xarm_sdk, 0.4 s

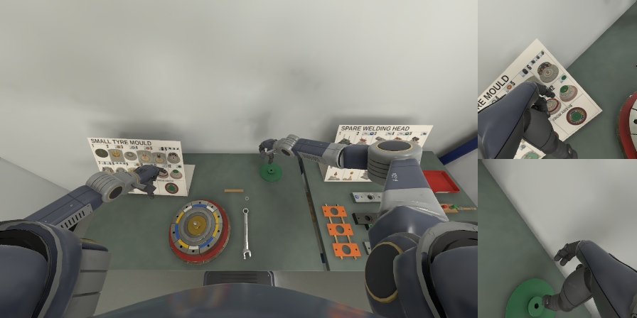R 606 -139 119, -1 0 -100, 92 40 -1, 65, tips 15 8 125, 23 88 125, 6 87 125, -10 40 66, -21 39 59. L 414 337 192, 0 0 -100, -98 17 0, 72, tips 15 12 123, 15 -105 123, 6 -44 74, -10 -40 66, -21 -39 60. Base. Head 0 56. Camera 106 1 831, 56 0 -83, 0 -100 0
right.set_servo_cartesian([606.0, -139.5, 119.0, -179.5, 0.0, 113.6])
right.set_gripper_position(574)
right.move_thumb(14.9, 7.8, 124.8)
right.move_index(23.4, 88.4, 125.5)
right.move_middle(6.0, 87.1, 125.4)
right.move_ring(-9.7, 40.3, 65.5)
right.move_little(-21.4, 39.1, 59.3)
left.set_servo_cartesian([414.4, 337.4, 192.4, -180.0, -0.1, -100.0])
left.set_gripper_position(635)
left.move_thumb(14.7, 12.2, 122.7)
left.move_index(15.2, -105.3, 123.5)
left.move_middle(6.0, -43.6, 74.1)
left.move_ring(-9.7, -40.0, 65.9)
left.move_little(-21.1, -38.7, 59.7)
base.move(0.0, 0.0, 0.0)
head.move(0.1, 55.7)

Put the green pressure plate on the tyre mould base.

right.set_servo_cartesian([582.6, -176.8, 62.4, -179.8, 0.1, 119.7])
right.set_gripper_position(591)
right.move_thumb(14.9, 6.2, 124.8)
right.move_index(23.4, 87.5, 125.0)
right.move_middle(6.0, 87.5, 125.4)
right.move_ring(-9.8, 40.4, 65.9)
right.move_little(-21.3, 39.2, 59.6)
left.set_servo_cartesian([413.9, 337.1, 192.6, -179.9, -0.1, -100.0])
left.set_gripper_position(639)
left.move_thumb(15.1, 13.1, 122.6)
left.move_middle(6.0, -43.4, 73.8)
left.move_ring(-9.8, -39.9, 65.8)
left.move_little(-21.3, -39.1, 59.3)
base.move(-0.1, 0.0, 0.0)
